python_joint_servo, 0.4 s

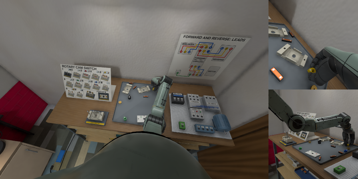R joints 10 32 63 21 -64 -36, 771 -35 18, 0 0 -100, 92 38 0, 19, tips 20 38 147, 28 75 149, 5 77 150, -16 72 146. Torso joints 725. Base. Camera 103 15 833, 60 13 -79, 21 -98 0
arm.servo_j([0.169, 0.566, 1.100, 0.362, -1.122, -0.628])
arm.gripper.move(0.019)
arm.move_thumb(0.020, 0.038, 0.147)
arm.move_index(0.028, 0.075, 0.149)
arm.move_middle(0.005, 0.077, 0.150)
arm.move_ring(-0.016, 0.072, 0.146)
torso.move(0.725)
base.move(0.000, 0.000, 0.000)

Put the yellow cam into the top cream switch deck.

arm.servo_j([0.162, 0.548, 1.178, 0.355, -1.180, -0.611])
arm.gripper.move(0.018)
arm.move_thumb(0.020, 0.039, 0.147)
